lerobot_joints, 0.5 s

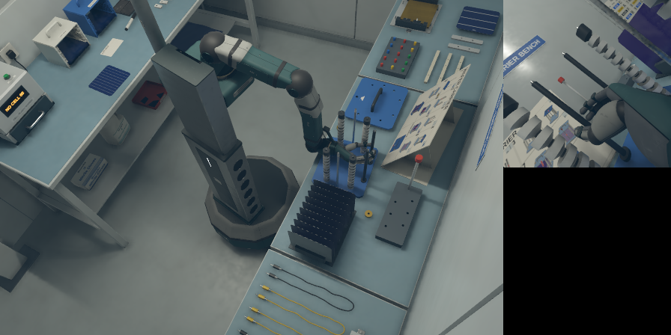R joints 77 95 84 -96 93, 226 -588 122, 76 -64 14, -65 -76 3, 23, tips 14 28 124, 24 66 125, 5 65 125. Torso joints 814. Base. Camera -630 -1005 1564, 30 44 -85, 65 -75 -16
{"j1.pos": 77.3, "j2.pos": 95.1, "j3.pos": 83.6, "j4.pos": -95.9, "j5.pos": 93.5, "grip.pos": 24, "thumb_x.pos": 14.4, "thumb_y.pos": 27.9, "thumb_z.pos": 124.1, "index_x.pos": 24.1, "index_y.pos": 66.4, "index_z.pos": 125.0, "middle_x.pos": 5.3, "middle_y.pos": 65.1, "middle_z.pos": 124.7, "t1.pos": 814.3, "forward.pos": 0.0, "left.pos": 0.0, "turn_left.pos": 0.0}

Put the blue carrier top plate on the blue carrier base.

{"j1.pos": 78.3, "j2.pos": 91.1, "j3.pos": 91.1, "j4.pos": -99.4, "j5.pos": 93.5, "grip.pos": 24, "thumb_x.pos": 15.4, "thumb_y.pos": 27.7, "thumb_z.pos": 124.2, "index_x.pos": 24.0, "index_y.pos": 66.1, "index_z.pos": 124.9, "middle_x.pos": 6.2, "middle_y.pos": 65.8, "middle_z.pos": 125.2, "t1.pos": 814.5, "forward.pos": -0.1, "left.pos": 0.0, "turn_left.pos": 0.0}
